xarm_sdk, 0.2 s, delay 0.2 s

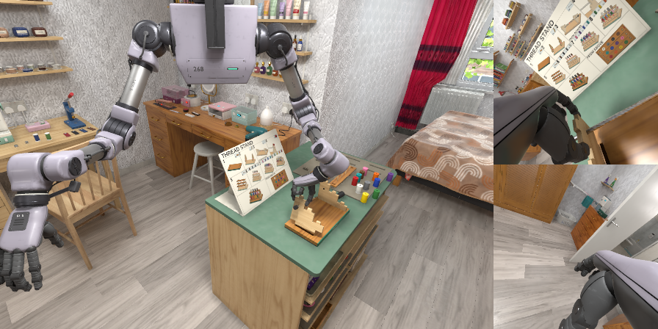R 592 -425 1009, 0 0 -100, 100 0 0, 96, tips 15 -12 123, 26 105 124, 5 106 125, -16 106 122, -40 102 103. L 254 313 870, 20 -15 -97, 65 76 2, 27, tips 14 -16 124, 23 -73 125, 5 -44 65, -12 -41 57, -27 -38 53. Base. Camera 1052 -20 1510, -86 12 -49, 13 99 2
right.set_servo_cartesian([592.2, -424.7, 1008.7, -180.0, 0.1, 90.0])
right.set_gripper_position(850)
right.move_thumb(15.0, -12.0, 123.1)
right.move_index(25.9, 105.4, 124.4)
right.move_middle(5.0, 106.2, 125.3)
right.move_ring(-16.1, 106.2, 121.7)
right.move_little(-39.7, 102.0, 103.2)
left.set_servo_cartesian([254.1, 313.5, 870.2, 179.1, 14.8, 139.5])
left.set_gripper_position(241)
left.move_thumb(14.4, -16.2, 124.3)
left.move_index(22.8, -73.1, 125.4)
left.move_middle(5.0, -43.7, 65.1)
left.move_ring(-11.6, -41.0, 57.3)
left.move_little(-27.3, -38.4, 53.2)
base.move(0.0, 0.0, 0.0)

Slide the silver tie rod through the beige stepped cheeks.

right.set_servo_cartesian([592.2, -424.7, 1008.7, -180.0, 0.0, 90.0])
right.move_thumb(15.0, -11.9, 123.1)
left.set_servo_cartesian([261.4, 312.9, 873.6, 183.6, 14.8, 137.0])
left.set_gripper_position(114)
left.move_thumb(17.2, -30.9, 122.5)
left.move_index(21.8, -58.0, 122.2)
left.move_middle(5.0, -44.7, 63.1)
left.move_ring(-11.6, -42.4, 55.8)
left.move_little(-27.5, -40.0, 51.1)
